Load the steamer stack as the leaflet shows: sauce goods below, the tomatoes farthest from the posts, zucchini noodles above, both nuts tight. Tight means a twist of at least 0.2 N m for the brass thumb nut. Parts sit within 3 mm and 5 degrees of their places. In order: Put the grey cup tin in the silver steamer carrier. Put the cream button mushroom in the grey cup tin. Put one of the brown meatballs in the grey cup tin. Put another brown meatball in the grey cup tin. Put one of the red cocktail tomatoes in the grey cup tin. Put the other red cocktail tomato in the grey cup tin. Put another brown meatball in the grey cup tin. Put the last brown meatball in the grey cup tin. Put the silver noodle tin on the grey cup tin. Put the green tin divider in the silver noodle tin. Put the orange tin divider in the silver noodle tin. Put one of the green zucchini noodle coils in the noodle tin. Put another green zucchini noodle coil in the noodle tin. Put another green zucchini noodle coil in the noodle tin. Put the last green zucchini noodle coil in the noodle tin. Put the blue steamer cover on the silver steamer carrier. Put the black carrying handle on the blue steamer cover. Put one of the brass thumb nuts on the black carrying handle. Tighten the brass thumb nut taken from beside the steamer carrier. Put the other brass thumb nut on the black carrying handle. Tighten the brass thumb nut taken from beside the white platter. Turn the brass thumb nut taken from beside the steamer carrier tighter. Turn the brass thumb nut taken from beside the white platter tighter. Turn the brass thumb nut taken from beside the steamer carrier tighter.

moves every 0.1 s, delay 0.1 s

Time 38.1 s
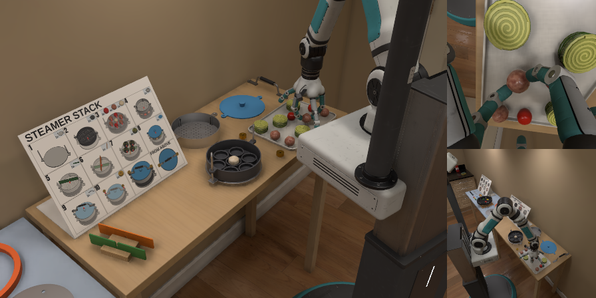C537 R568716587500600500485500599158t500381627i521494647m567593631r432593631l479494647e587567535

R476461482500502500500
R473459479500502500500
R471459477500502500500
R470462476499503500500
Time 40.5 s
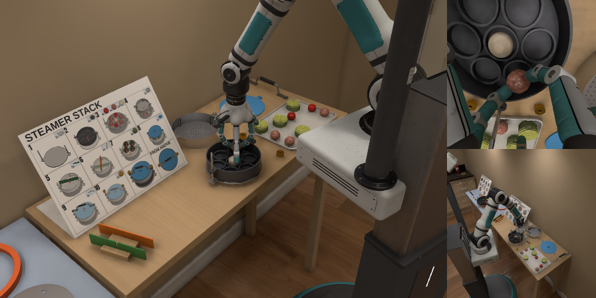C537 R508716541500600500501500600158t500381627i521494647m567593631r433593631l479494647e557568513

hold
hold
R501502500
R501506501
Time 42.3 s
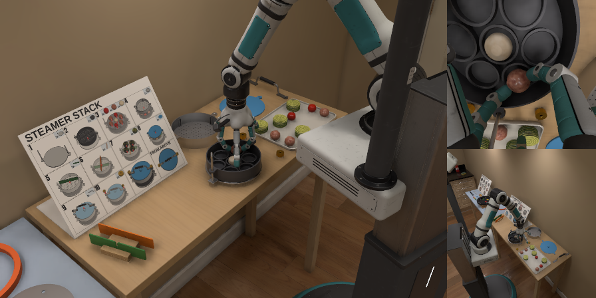C537 R508719542500600500501500600158t500381627i525493647m567593631r433593631l476493647e556570514

Ri500499500l499500500
Rl501500500
hold
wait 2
R502491499
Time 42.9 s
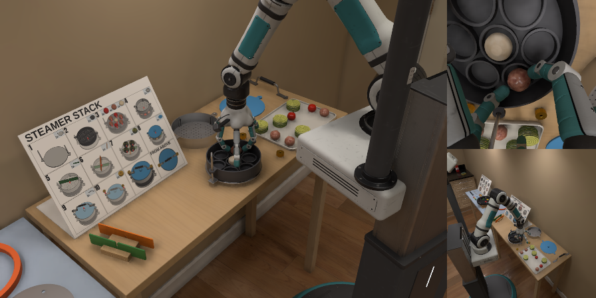C537 R508719542500600500501500600158t500381627i526492647m567593631r433593631l474492647e556570514

R502483499
R501474500500501500500
R501468500
R502464500
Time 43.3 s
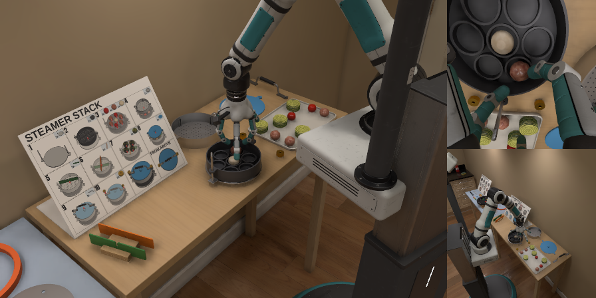C537 R508708542500600500501500600158t500381627i526492647m567593631r433593631l475492647e562565510

R503464501
R508468506500501500500
R514473510
R523479516
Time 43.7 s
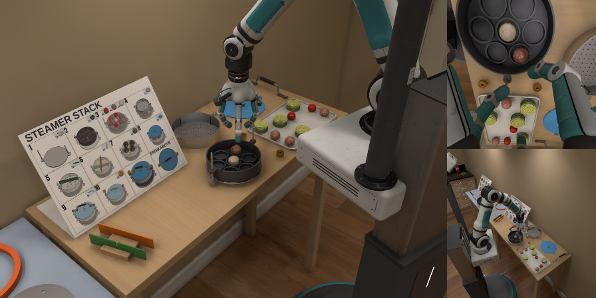C537 R511694544500600500502500600158t500381627i526492647m567593631r433593631l475492647e572559506

R530483521500501500500
R536487526
R540491529500501500500
R542495531500502499500
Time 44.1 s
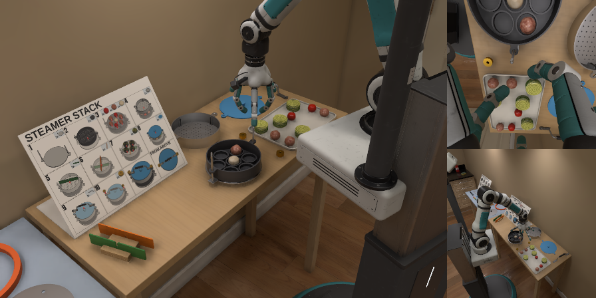C537 R525689555499600500504500600158t500381627i526492647m567593631r433593631l475492647e581556506

R543497531
R543500531500501499500
R543502531
R543504531501501500500
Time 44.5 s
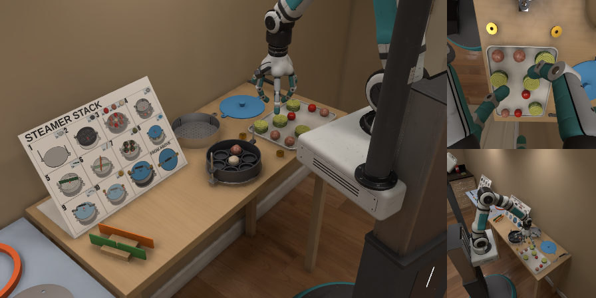C537 R544689569500600499506501600158t500381627i526492647m567593631r433593631l475492647e587555510

R543506531501502500500
R542510531
R541513531501501499500
R541517530501501499500
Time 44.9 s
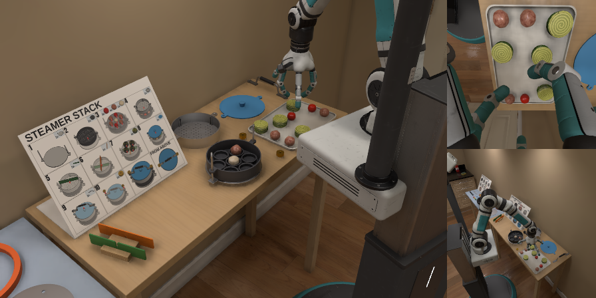C537 R562693583499600500508500600158t500381627i526492647m567593631r433593631l475492647e590557517

R540521529501501499500
R537525527500501499500
R534527526500501499500
R531527523501501500500
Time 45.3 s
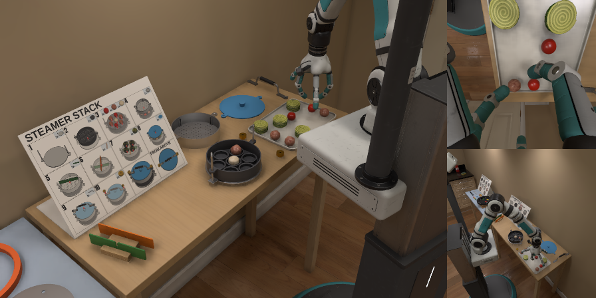C537 R578703595500600499509501600158t500381627i526492647m567593631r433593631l475492647e593563531

R527525519501501500500
R522521515
R516517511
R510514507
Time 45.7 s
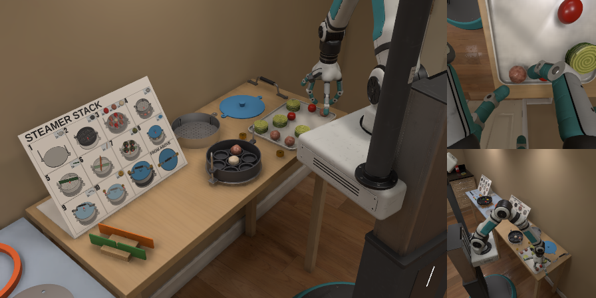C537 R588713603499600499510501599158t500381627i526492647m567593631r433593631l475492647e596570541

R506510504
R503505501
hold
hold
